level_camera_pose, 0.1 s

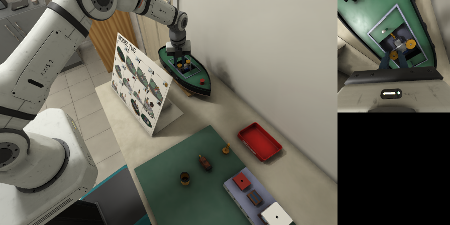R -2 571 689, 0 100 1, 100 0 -3, 24. Base. Camera 675, -8 82 57, 99 10 0
R499643422500600501600500497024 B500500500

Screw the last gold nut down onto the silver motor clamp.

R500643422500600501598500478039
